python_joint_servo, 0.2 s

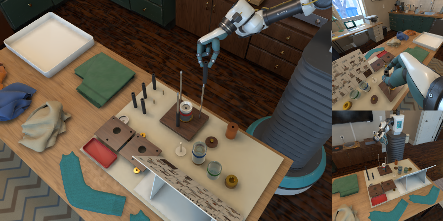R joints 24 48 124 28 -94 91, 512 -399 403, 56 33 -76, 51 -86 0, 5, tips 16 32 124, 16 59 125, 7 45 63, -10 43 56, -22 42 51. Torso joints 417. Base. Camera 1173 -17 1199, -42 -38 -83, -63 77 -3
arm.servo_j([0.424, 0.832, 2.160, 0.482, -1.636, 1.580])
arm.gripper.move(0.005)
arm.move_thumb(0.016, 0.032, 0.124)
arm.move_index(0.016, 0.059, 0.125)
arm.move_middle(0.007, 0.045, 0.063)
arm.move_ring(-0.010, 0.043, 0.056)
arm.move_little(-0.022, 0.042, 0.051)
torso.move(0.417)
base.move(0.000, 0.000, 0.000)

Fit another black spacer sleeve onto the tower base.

arm.servo_j([0.435, 0.778, 2.158, 0.419, -1.657, 1.525])
arm.gripper.move(0.000)
arm.move_thumb(0.017, 0.038, 0.122)
arm.move_index(0.017, 0.053, 0.123)
arm.move_little(-0.022, 0.042, 0.052)
